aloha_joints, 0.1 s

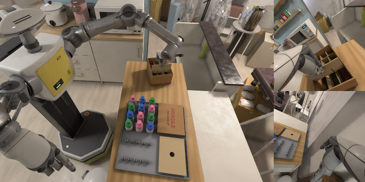R joints 82 107 -47 110 -84 86 -140, 474 -407 430, 0 0 -100, 98 -20 0, 71, tips 9 -10 133, 17 108 136, 6 47 81, -11 43 72. L joints 100 53 -115 61 -83 101 -42, 663 401 174, -2 4 -100, 49 -87 -5, 0, tips 17 -40 135, 18 -55 135, 7 -47 73, -11 -45 65. Torso joints 735. Base. Camera 737 -447 900, -19 59 -78, 95 30 0
[1.747, 0.929, -2.011, 1.067, -1.453, 1.767, -0.733, 0.00, 0.017, -0.040, 0.135, 0.018, -0.055, 0.135, 0.007, -0.047, 0.073, -0.011, -0.045, 0.065, 1.440, 1.865, -0.829, 1.928, -1.473, 1.501, -2.442, 0.69, 0.009, -0.010, 0.133, 0.017, 0.108, 0.136, 0.006, 0.047, 0.081, -0.011, 0.043, 0.072, 0.735, 0.000, 0.000, 0.000]

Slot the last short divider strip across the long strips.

[1.736, 0.922, -2.007, 1.043, -1.436, 1.777, -0.719, 0.00, 0.018, -0.047, 0.133, 0.018, -0.054, 0.134, 0.007, -0.047, 0.073, -0.011, -0.045, 0.065, 1.439, 1.864, -0.829, 1.927, -1.473, 1.501, -2.443, 0.69, 0.009, -0.010, 0.133, 0.017, 0.112, 0.134, 0.006, 0.047, 0.081, -0.011, 0.043, 0.072, 0.735, 0.000, 0.000, 0.000]
